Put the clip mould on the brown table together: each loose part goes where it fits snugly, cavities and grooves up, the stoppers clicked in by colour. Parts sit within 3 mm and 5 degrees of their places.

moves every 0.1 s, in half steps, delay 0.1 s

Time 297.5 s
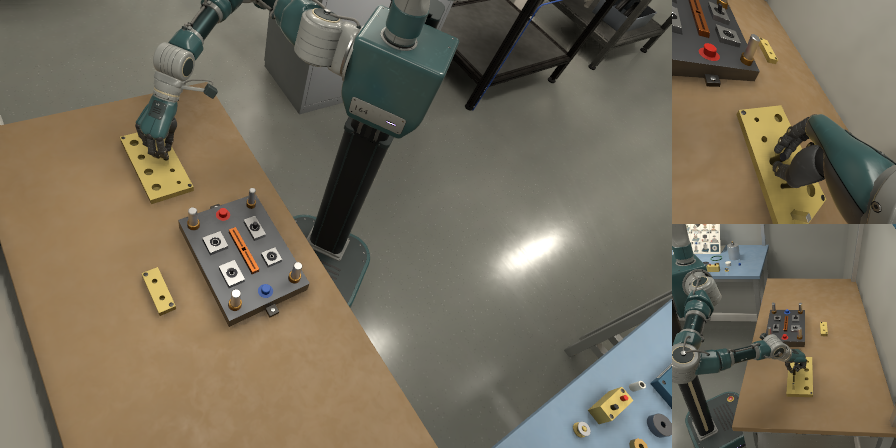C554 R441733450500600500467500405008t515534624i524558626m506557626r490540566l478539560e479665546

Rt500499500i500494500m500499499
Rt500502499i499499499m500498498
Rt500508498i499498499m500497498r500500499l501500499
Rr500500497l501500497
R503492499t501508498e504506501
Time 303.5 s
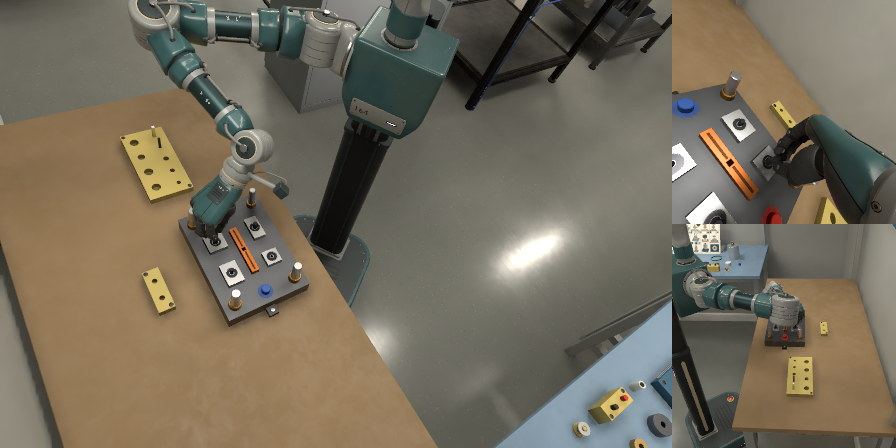C554 R480722387495600502437498422005t515535625i524556625m506555626r490542559l479541553e443650463

R504500501
hold
hold
R504484501t500506499
R504470501
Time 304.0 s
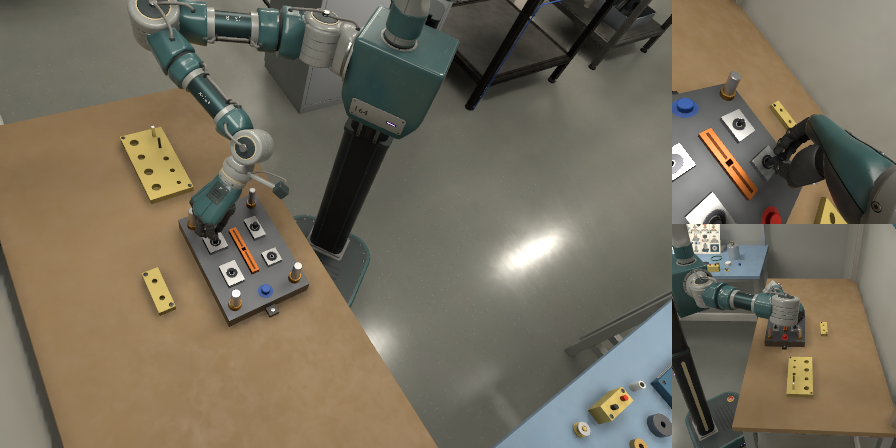C554 R480722387495600502437498422005t515536624i524556625m506555626r490542558l479541553e443650463

R502462501
R501464503i499498499
R504478501
R504490501
hold
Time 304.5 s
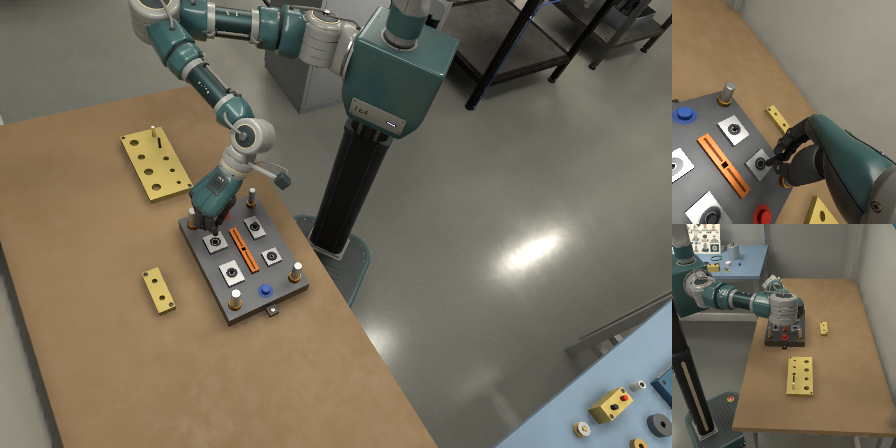C554 R480715387495600501437498422005t515535624i524556625m506555626r490542558l479541553e442648465

hold
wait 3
R504502500
R504506500497500501500
R504508500
R504508501497500501500
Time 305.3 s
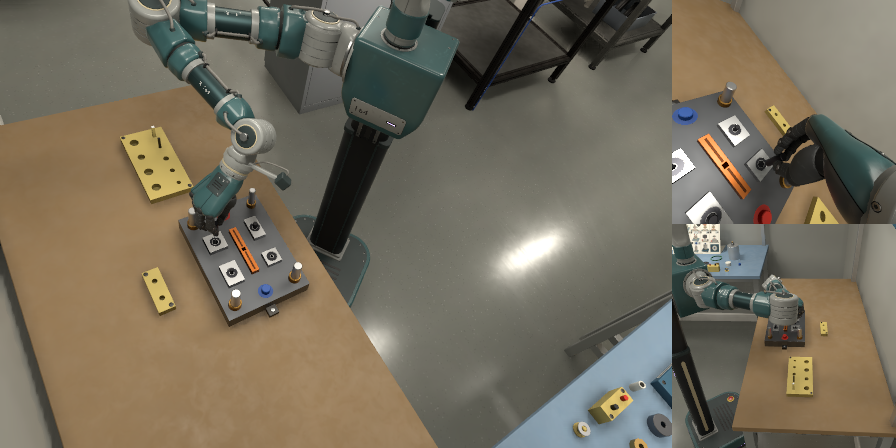C554 R480715387495600501437498422005t515535624i524556625m506555626r490542558l479541553e443648465

R504508501
R506510502496500499500
R506510500
R504510500
R503510499499500502500
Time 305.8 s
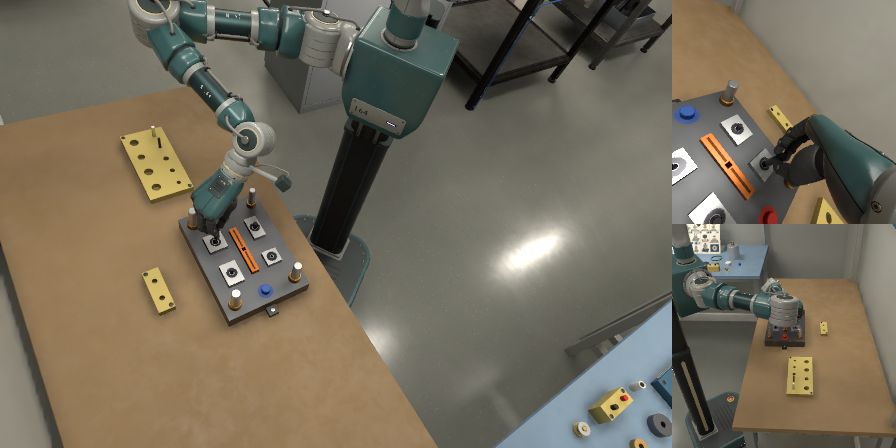C554 R481718387496600499437496422005t515535624i524556625m506555626r490542558l479541553e442649465

R502510501
R501510503
R503510503
R502508501
R500506500
